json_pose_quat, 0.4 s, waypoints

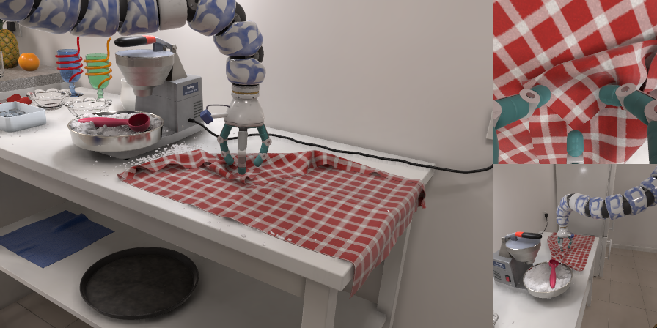R 667 -360 35, 0 0 -100, 86 51 0, 54, tips 0 -35 147, 30 18 147, -31 18 147. Camera -137 -893 406, 78 51 -36, 56 -83 3
{"arm": {"position": [0.667, -0.360, 0.035], "rotation": [0.001, -0.496, -0.869, 0.002], "gripper": 0.054, "thumb": [0.000, -0.035, 0.147], "index": [0.030, 0.018, 0.147], "middle": [-0.031, 0.018, 0.147]}}

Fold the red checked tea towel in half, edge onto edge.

{"arm": {"position": [0.667, -0.360, 0.017], "rotation": [0.000, -0.496, -0.868, 0.001]}}
